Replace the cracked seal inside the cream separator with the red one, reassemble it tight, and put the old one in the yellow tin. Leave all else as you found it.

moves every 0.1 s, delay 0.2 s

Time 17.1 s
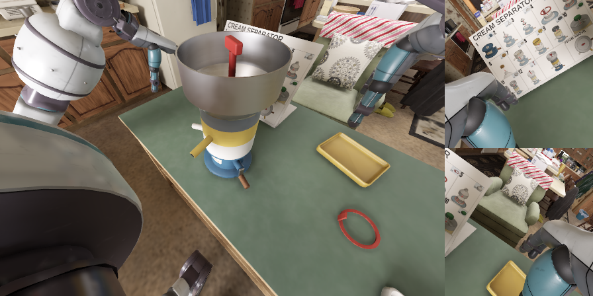C553 R581555320500600500567500574119t521487652i530630654m506630655e638553230 L456575384500600500433500426119t521513652i530370654m506370654e361589317 E542553

hold
R500498500 L500498500
R500494500e499494499 L500494500e501496500
R500487500e498488499 L500488500e501490500
R500481499e498483498 L500482500e500484500
R499478499e497481499 L499478499e500480501
R500473500e496478499 L500473500e500477502
R500470500e496476500 L500470500e500474503
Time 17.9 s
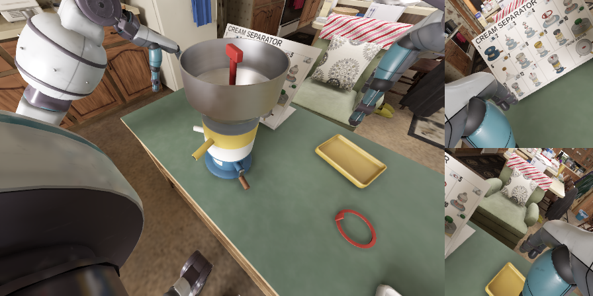C553 R582554321500600500567500574119t521487652i530630654m506630655e638552231 L457575385500600500433500426119t521513652i530370654m506370654e362588319 E542553

R500472500e497476499 L500472500e500475502
R500474500501500499500e497477499 L500473500501500500500e500476501
R500476500e497478499 L500475500e500477501
R500477500e497479499 L500477500e500478501
R500477500e497479499 L500478500e500479501
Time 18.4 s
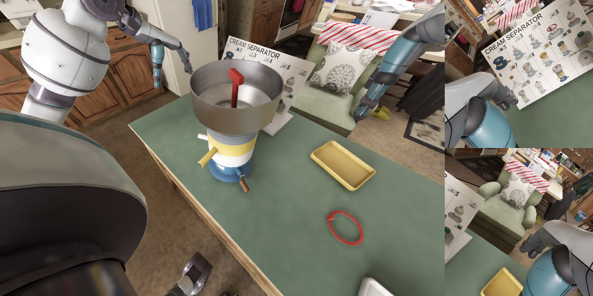C553 R584553323500600500567500574119t521487652i530630654m506630655e638553233 L459573387500600500433500426119t521513652i530370654m506370654e364589322 E542553

R500478500e497480499 L500479500e500479500
R500478500e497480499 L500478500e500479501
R500479500e497481499 L500478500e501480501
R499477500e497479499 L500477500e501479501
R499477500e496479499 L500477500500500499500e500478500
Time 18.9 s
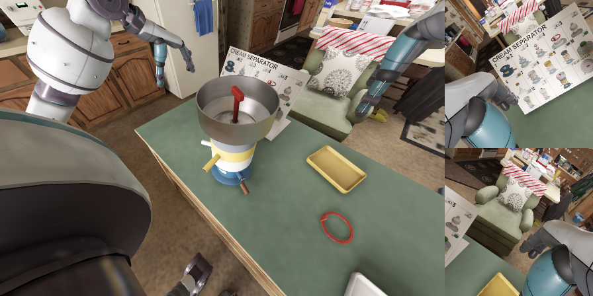C553 R586552325501600501567499574119t521487652i530630654m506630655e638553234 L461573389500600501433501426119t521513652i530370654m506370654e366588325 E542553

R500478500e496481498 L500479500e500479499
R500478500e496481498 L500478500e501479500
R500477500e495481498 L500478500e501478500
R500477500e495481498 L500477500e500477500
R501479500e494483498 L500479500e500477500
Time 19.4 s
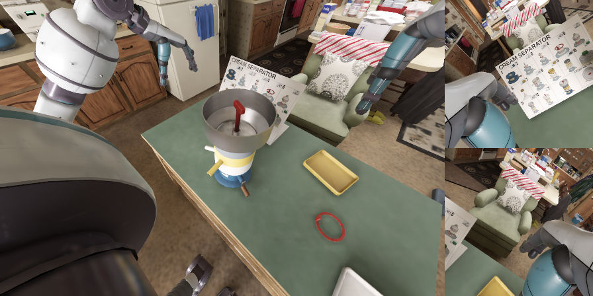C553 R588553328501600501567499574119t521487652i530630654m506630655e638555236 L463574392501600501433501426119t521513652i530370654m506370654e369589327 E542553

R500481500e494485497 L500480500e500479499
R500484500e493486496 L500483500e501480498
R500488500500500500500e493487493 L500488500500500501500e501483495
R501496501499500501500 L500495500499500501500e500489496
R501501501 L501500500
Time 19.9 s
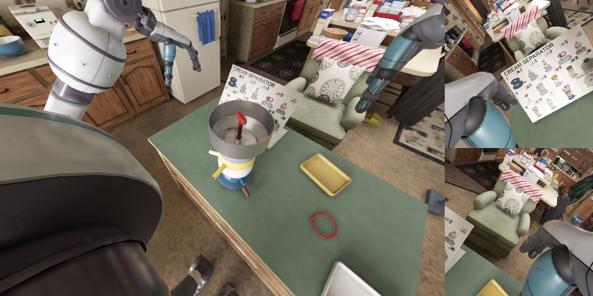C553 R591556332501600501567499574119t521487652i530630654m506630655e639561238 L466577395501600501433501426119t521513652i530370654m506370654e372592330 E542553

hold
R500499500
hold
hold
hold
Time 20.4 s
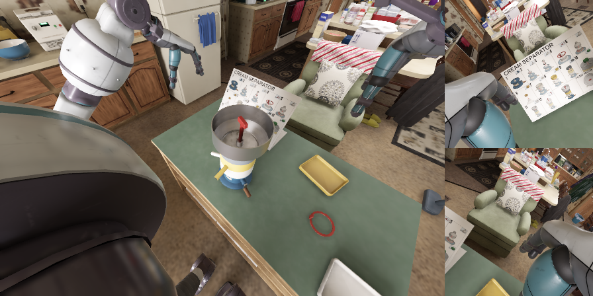C553 R592560333500600500567500574119t521487652i530630654m506630655e639564238 L468580397500600500433500426119t521513652i530370654m506370654e373594330 E542553

B498502500
B495507500
B491513500
B486519500
B481524500
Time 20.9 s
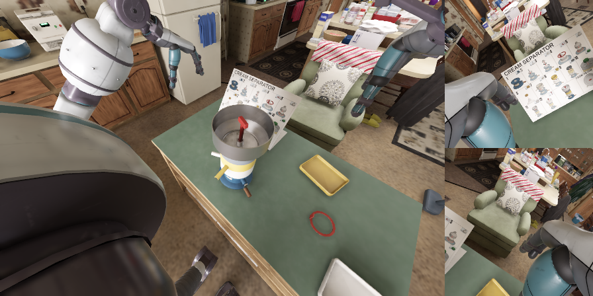C553 R592560333499600500567500574119t521487652i530630654m506630655e637564239 L468580397500600500433500426119t521513652i530370654m506370654e371594331 E542553

B478529500
B475533499
B473536499
B471538499
B471539500
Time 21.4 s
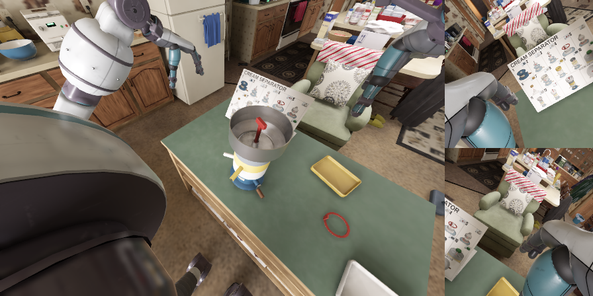C553 R592559333500600500567500574119t521487652i530630654m506630655e637564239 L468580397500600500433500426119t521513652i530370654m506370654e371594331 E542553

B471539500
B471538500
B472537500
B475534500
B478530500
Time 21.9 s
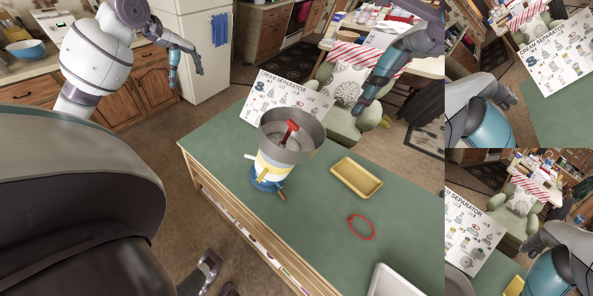C553 R592559333500600500567500574119t521487652i530630654m506630655e637564239 L468580397500600500433500426119t521513652i530370654m506370654e371594331 E542553

B481525500
L502500500 B485520499
B489515499
B493509500
hold
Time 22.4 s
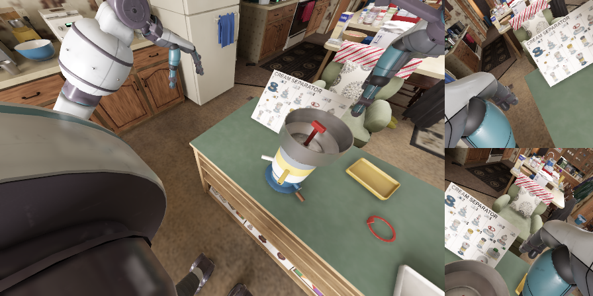C553 R593559333500600500567500574119t521487652i530630654m506630655e639564238 L468580397500600500433500426119t521513652i530370654m506370654e373594331 E542553

hold
hold
E495499
E474495
E441489
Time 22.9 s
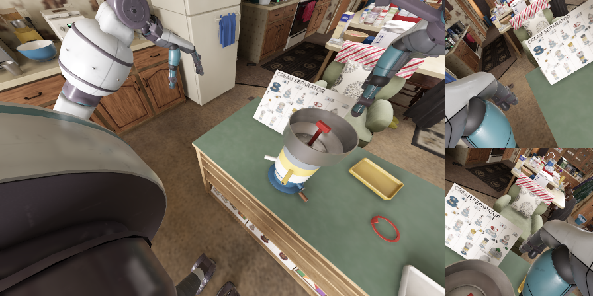C553 R592559333500600500567500574119t521487652i530630654m506630655e639564239 L468580397500600500433500426119t521513652i530370654m506370654e373594331 E542553

E406482
E381478
E374477
E386479
E417484
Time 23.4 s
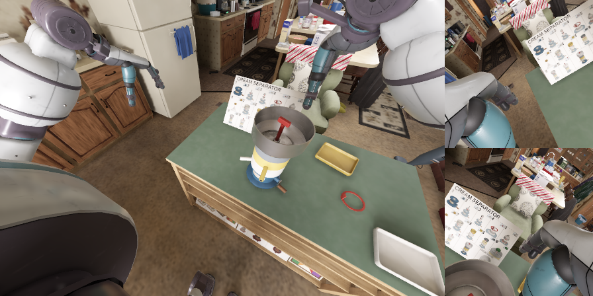C549 R550561358500600500536500593119t521487652i530630654m506630655e628565287 L411581373500600500464500407119t521513652i530370654m506370654e347596277 E521549

hold
hold
hold
hold
hold
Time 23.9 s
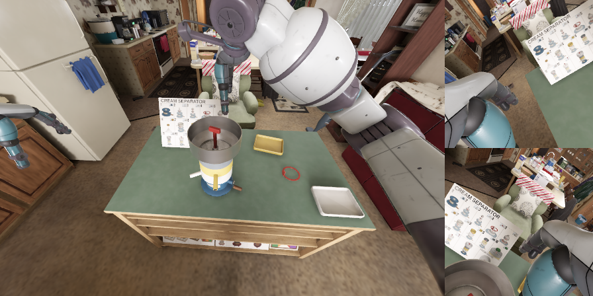C545 R504562367500600500501500600119t521487652i530630654m506630655e601566327 L368582332500600500499500400119t521513652i530370654m506370654e341597220 E500545

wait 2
R500500499500499500500t500503501i500497501m500497500e504496499 L503500501500502500500t500497501i500503501m500503500
R501501498500498500500t500506501i500493501m500493500e509492498 L507499503500504500500t500494501i500507501m500507500
R503501497500496500500t500510501i500490501m500490500e513490496 L514498506500508500500t500490501i500510501m500510500
R503502496500494500500t500511501i500490500m500489500e515492495 L520497509500512500500t500489501i500510500m500511500
R503502495500492500500t500511500i500491500m500489500e516492493 L525496512500516500500t500489500i500509500m500511500
